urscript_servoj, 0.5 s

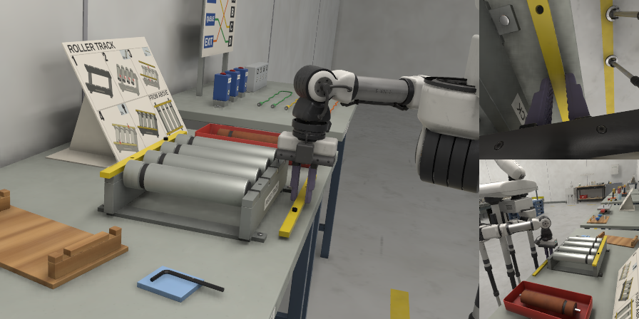R joints 105 95 -81 141 -80 92 -55, 490 -171 22, 0 0 -100, -100 -2 0, 17. Torso joints 530. Base. Camera 353 880 377, 24 -93 -27, -96 -27 9
servoj([1.8386, 1.6502, -1.4057, 2.4570, -1.3904, 1.6137, -0.9639])
rq_move(215)
set_torso([0.530])
set_base([0.000, 0.000, 0.0000])

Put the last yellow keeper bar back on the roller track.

servoj([1.8121, 1.7479, -1.1814, 2.3757, -1.1633, 1.7039, -0.9665])
rq_move(255)
